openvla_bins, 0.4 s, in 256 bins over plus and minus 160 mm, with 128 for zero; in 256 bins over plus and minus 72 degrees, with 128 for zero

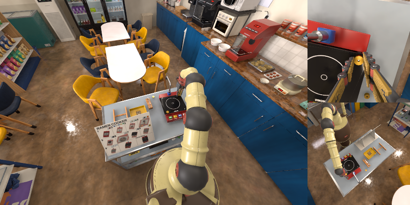R 274 -92 1207, 0 60 80, 88 -39 29, 24. Base. Head -19 53. Camera 1015, 0 -60 -80

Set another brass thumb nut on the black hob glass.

128 128 129 128 149 157 75 128 128 128 128 128
